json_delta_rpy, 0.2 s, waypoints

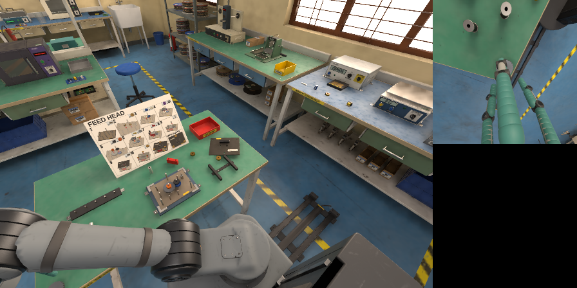R 358 532 69, 0 -1 -100, -43 -90 1, 70. Base. Camera 5 122 762, 56 -40 -72, -58 -81 0

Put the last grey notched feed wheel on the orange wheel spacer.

{"arm": {"position": {"x": 0.8, "y": -0.3, "z": 0.1}, "rotation": {"roll": 0.5, "pitch": -0.1, "yaw": 0.0}, "grip": 0.58}, "base": {"forward": 0.0, "left": 0.6, "turn_left": 0.0}}
